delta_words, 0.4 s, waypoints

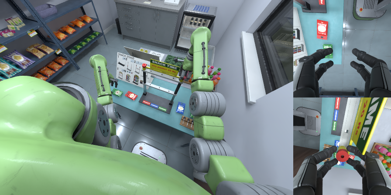R 246 497 460, 0 100 -1, 19 1 98, 22, tips 18 -19 147, 18 19 146, -18 19 147, -18 -19 147. L -275 626 456, 0 100 0, -40 0 -92, 45, tips 18 31 146, 18 -30 146, -18 -30 146, -18 30 146. Base. Camera 913, 0 86 51, 100 0 0

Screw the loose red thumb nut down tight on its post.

R right 0 close 15t500509500i500492500m500492500r500508500 L tipaway 0 close 1t500500500i500500500m500500500r500499500 B500500500
